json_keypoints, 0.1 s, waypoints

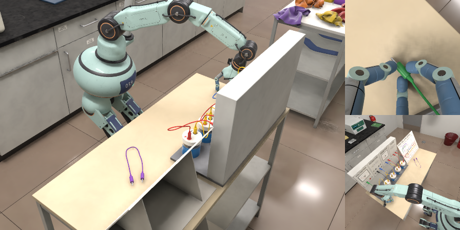R 529 73 17, -38 -7 -92, 92 4 -38, 18, tips 0 -18 147, 14 7 146, -15 8 146. Base. Camera 994 -1332 984, -36 70 -61, 88 48 2
{"arm": {"points": [574.1, 82.2, 128.0, 511.6, 72.4, 24.3, 546.2, 74.1, 10.0], "thumb": [0.0, -18.3, 146.9], "index": [13.9, 6.6, 146.0], "middle": [-14.6, 8.0, 146.3]}, "base": [0.0, 0.0, 0.000]}

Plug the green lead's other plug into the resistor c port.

{"arm": {"points": [573.8, 82.1, 124.9, 518.9, 72.4, 18.2, 537.8, 73.2, 10.3], "thumb": [0.0, -13.3, 143.9], "index": [8.9, 5.6, 143.0], "middle": [-9.6, 6.0, 143.3]}}
